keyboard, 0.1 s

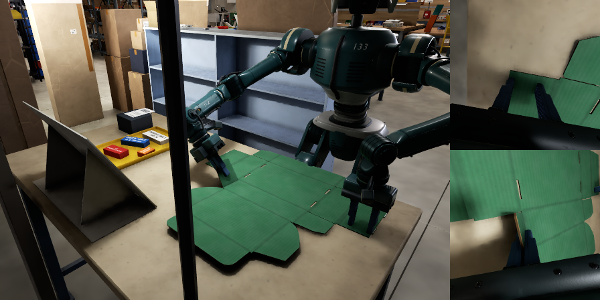R -6 490 851, 57 78 -25, 61 -61 -50, 2. L 342 513 623, -1 100 -1, -74 0 67, 36. Base. Camera 527, 0 43 90, 100 1 0

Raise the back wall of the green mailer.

R> d1 r2 w3 k6 q1 j2 x2
